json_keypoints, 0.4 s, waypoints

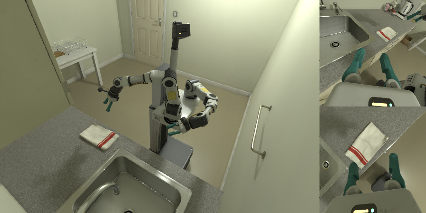R -300 -468 1120, -30 -47 -83, -85 53 1, 72. L 155 -417 1113, -72 -60 -35, -65 76 4, 36. Camera 415 -995 1837, -38 66 -65, 85 52 3
{"right": {"points": [-264.0, -411.6, 1219.6, -261.5, -492.8, 1120.0, -339.3, -443.7, 1120.6]}, "left": {"points": [241.8, -344.8, 1154.2, 137.3, -395.9, 1113.7, 173.6, -438.1, 1111.7]}}

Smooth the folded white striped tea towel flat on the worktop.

{"right": {"points": [-264.8, -411.6, 1221.8, -262.0, -492.7, 1122.1, -339.9, -443.7, 1122.6]}, "left": {"points": [241.8, -345.2, 1154.1, 137.4, -396.3, 1113.5, 173.7, -438.5, 1111.5]}}
